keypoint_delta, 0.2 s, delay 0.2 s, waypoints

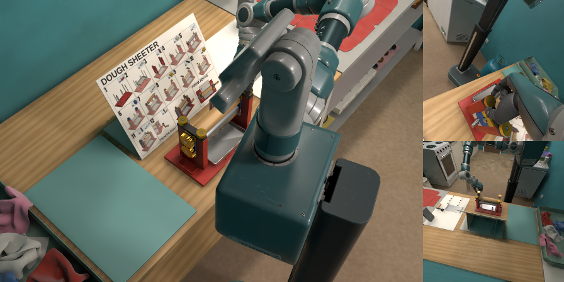R 117 1025 976, 1 100 0, -18 0 -98, 18, tips 15 23 124, 16 68 125, 6 44 69, -10 42 61, -22 41 55. Base. Camera 1220, 0 80 60, 100 0 0

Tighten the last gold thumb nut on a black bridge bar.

R499499499500500492504500511t483507500i517493500m500500500r500500500l501500499 B500500500
